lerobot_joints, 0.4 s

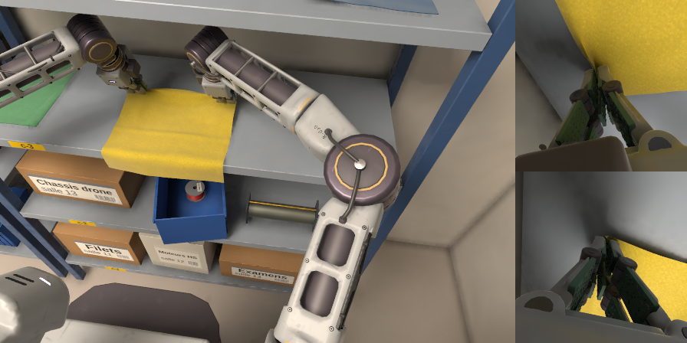R joints 119 21 -109 76 -85 73 -36, 729 -66 421, 46 -2 -89, -89 -1 -46, 3. L joints 108 38 -93 84 84 -80 -43, 727 178 421, 46 -1 -89, -89 1 -46, 3. Torso joints 193. Camera 12 -230 1032, 62 6 -78, 13 -99 3
{"right_j1.pos": 118.7, "right_j2.pos": 20.9, "right_j3.pos": -109.0, "right_j4.pos": 76.5, "right_j5.pos": -85.0, "right_j6.pos": 73.2, "right_j7.pos": -35.6, "right_grip.pos": 2, "left_j1.pos": 108.2, "left_j2.pos": 37.6, "left_j3.pos": -93.4, "left_j4.pos": 83.9, "left_j5.pos": 83.7, "left_j6.pos": -79.9, "left_j7.pos": -43.3, "left_grip.pos": 2, "t1.pos": 192.5}

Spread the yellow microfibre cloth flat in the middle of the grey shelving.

{"right_j1.pos": 113.6, "right_j2.pos": 14.2, "right_j3.pos": -108.9, "right_j4.pos": 60.7, "right_j5.pos": -86.5, "right_j6.pos": 69.4, "right_j7.pos": -43.3, "right_grip.pos": 4, "left_j1.pos": 105.8, "left_j2.pos": 29.8, "left_j3.pos": -94.4, "left_j4.pos": 68.7, "left_j5.pos": 82.7, "left_j6.pos": -74.4, "left_j7.pos": -50.1, "left_grip.pos": 5, "t1.pos": 192.9}
